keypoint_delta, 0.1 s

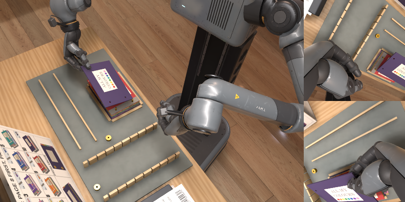R -170 949 771, 70 36 -62, -48 87 -4, 0, tips 16 40 123, 24 54 125, 6 54 124, -13 42 57. L 86 834 537, -30 36 88, 5 -92 39, 5, tips 17 -36 124, 24 -58 124, 6 -58 124, -14 -58 121. Camera 1091, 5 83 56, 100 -6 0

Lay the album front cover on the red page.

R505516507507492507511494510t507533483i498481491m500486492r500501499 L500500500t501499500i500501500m500500500r500500500
